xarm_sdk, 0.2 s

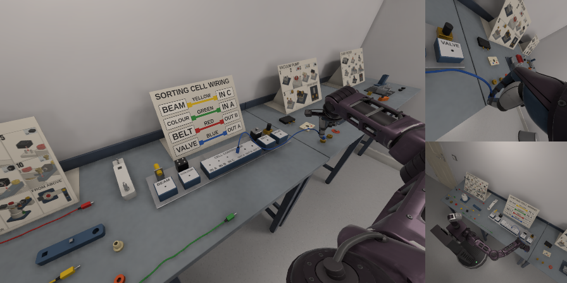R 355 -679 136, -15 -12 -98, 59 -81 1, 2, tips 13 28 105, 13 48 105, 5 38 53, -8 36 47, -18 35 42. Base. Head -30 38. Camera 124 -47 504, 68 -40 -62, -51 -86 0
arm.set_servo_cartesian([354.9, -678.7, 135.9, 179.7, 10.9, 36.0])
arm.set_gripper_position(24)
arm.move_thumb(13.2, 28.2, 104.7)
arm.move_index(13.3, 48.1, 105.4)
arm.move_middle(5.2, 37.9, 52.7)
arm.move_ring(-8.4, 36.1, 46.6)
arm.move_little(-18.2, 35.4, 42.3)
base.move(0.0, 0.0, 0.0)
head.move(-30.3, 38.2)

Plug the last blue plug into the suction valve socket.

arm.set_servo_cartesian([354.3, -666.2, 156.3, 180.1, 2.1, 31.0])
arm.set_gripper_position(0)
arm.move_thumb(15.2, 46.2, 97.8)
arm.move_index(17.2, 29.8, 97.5)
arm.move_middle(5.2, 37.5, 53.4)
arm.move_ring(-8.9, 35.5, 47.0)
arm.move_little(-17.9, 35.4, 42.3)
base.move(-0.1, 0.0, 0.0)
